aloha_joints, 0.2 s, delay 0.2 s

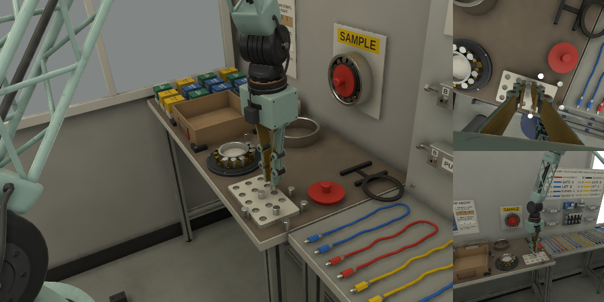R joints -31 40 119 1 21 21, 600 346 67, 0 1 -100, 17 -98 -1, 16. Torso joints 153. Camera 197 -420 646, 30 81 -50, 91 -40 -11
[-0.544, 0.703, 2.072, 0.009, 0.360, 0.360, 0.09, 0.153]

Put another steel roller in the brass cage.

[-0.640, 0.711, 1.942, 0.004, 0.486, 0.462, 0.05, 0.153]
